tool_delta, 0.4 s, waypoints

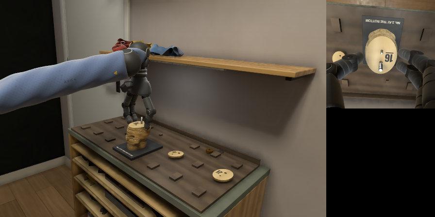R -83 307 870, 2 100 1, -71 0 70, 69, tips 0 -47 177, 15 45 178, -15 45 178. Base. Camera 441, 1 28 96, 100 -4 0

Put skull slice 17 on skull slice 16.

R499489460500500500501t500500500i500500500m500500500 B500500500
